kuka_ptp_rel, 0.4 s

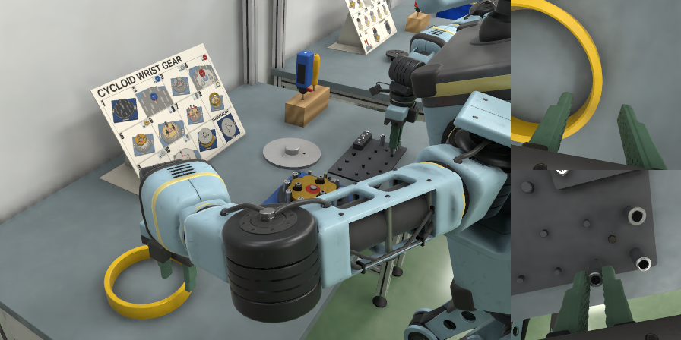R joints 122 73 -122 142 -105 75 -110, 297 -298 54, 0 0 -100, 0 -100 0, 15. L joints 120 70 -113 101 -90 75 -60, 459 431 67, 0 0 -100, -100 0 0, 47. Torso joints 456. Base. Camera 12 855 688, 46 -70 -54, -84 -54 0

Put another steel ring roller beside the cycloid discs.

R: PTP_REL {A1 8.39, A2 -3.54, A3 3.77, A4 2.01, A5 10.68, A6 4.24, A7 3.29}
R: GRIP(0.0)
L: PTP_REL {A1 0.64, A2 0.26, A3 0.31, A4 0.21, A5 0.11, A6 0.50, A7 -0.06}
SET_torso({t1 -3.0})
